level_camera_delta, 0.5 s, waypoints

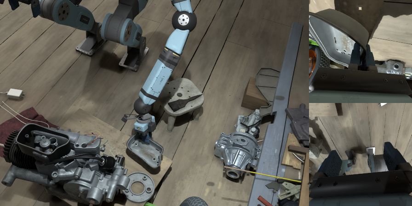R -466 833 1172, 0 100 0, -92 0 39, 94. L 60 1280 865, 16 92 -35, 56 20 80, 7. Camera 1451, 6 76 64, 100 -7 0

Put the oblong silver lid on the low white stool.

R500500500 L511433552496483500493
